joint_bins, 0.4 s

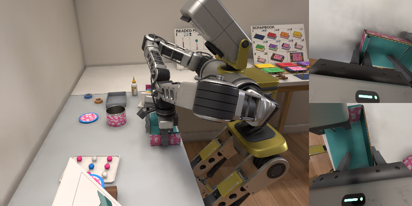R joints 113 31 -107 129 86 -52 16, 342 7 823, 20 41 -89, 98 -12 17, 59. L joints 121 35 -114 127 108 -72 76, 323 109 815, 1 0 -100, -12 -99 0, 9. Torso joints 230. Base. Camera 462 788 1321, -13 -89 -44, -99 16 -3

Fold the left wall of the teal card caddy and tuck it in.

128 128 128 128 128 128 128 137 133 130 133 127 135 122 125 29 128 128 128 128
